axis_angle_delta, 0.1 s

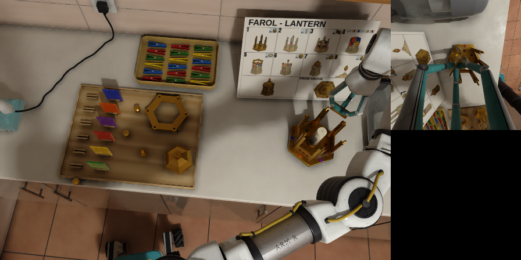R 419 -765 1094, -6 -2 -100, -62 78 2, 0, tips 0 -9 198, 4 3 199, -4 3 198. Base. Camera 63 -264 2041, 36 -6 -93, -16 -99 0

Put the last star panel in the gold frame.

position: 0.0 -0.1 -1.2; rotation: -0.96 -0.29 -0.08 0.3; gripper: 0.5; thumb: 0.0 1.2 -0.4; index: -1.5 -0.9 -0.7; middle: 1.4 -0.8 -0.6
base: 0.0 0.0 0.0
